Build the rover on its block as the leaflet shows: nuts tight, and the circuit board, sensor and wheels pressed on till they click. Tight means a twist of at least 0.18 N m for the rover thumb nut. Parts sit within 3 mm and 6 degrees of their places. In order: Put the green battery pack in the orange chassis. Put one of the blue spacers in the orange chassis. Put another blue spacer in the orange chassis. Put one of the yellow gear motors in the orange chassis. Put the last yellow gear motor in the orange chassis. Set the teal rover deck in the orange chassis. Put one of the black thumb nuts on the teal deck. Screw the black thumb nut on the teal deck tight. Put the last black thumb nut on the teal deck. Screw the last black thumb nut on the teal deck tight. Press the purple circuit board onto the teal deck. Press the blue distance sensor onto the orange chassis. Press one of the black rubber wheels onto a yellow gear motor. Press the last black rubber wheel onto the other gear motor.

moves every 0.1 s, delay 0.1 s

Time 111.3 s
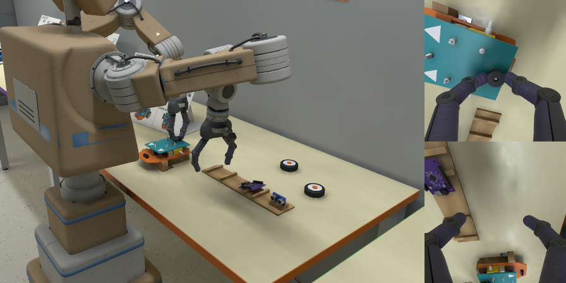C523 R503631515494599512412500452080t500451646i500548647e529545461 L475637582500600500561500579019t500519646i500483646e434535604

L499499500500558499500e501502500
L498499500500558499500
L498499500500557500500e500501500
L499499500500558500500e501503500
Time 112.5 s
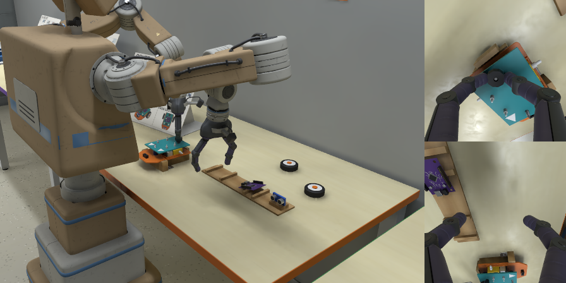C523 R503631515494599512412500452080t500451646i500548647e529545461 L475638584499600501492501400019t500519645i500483646e434536604

L498499500500536500500t500498499i500504499
Lt500501500i500499500
L498498501499495500500t500503500i500497500
L498497501499481500500t500504500i500496500
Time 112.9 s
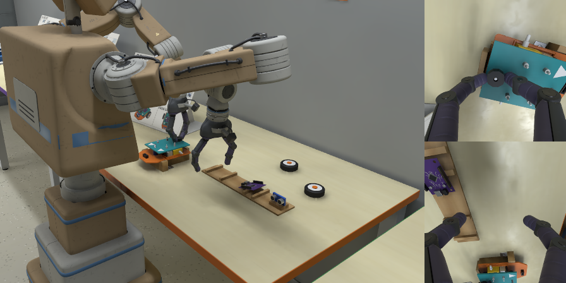C523 R503631515494599512412500452080t500451646i500548647e529545461 L476638583500600501443501418021t500520646i500482647e434533601

L499497500500465500500
L499497499500450500500i500496500
L499498499500444500500
L499499501501442500500
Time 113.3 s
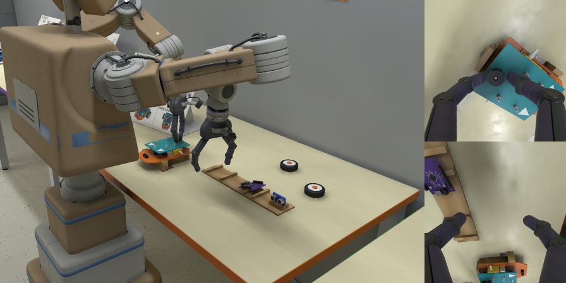C523 R503631515494599512412500452080t500451646i500548647e529545461 L475637583499600500487500401029t500524646i500478647e434536604

L498499500501442500500
L498499500500443500500
L499499500500443500500t500501500
L499499500500442500500
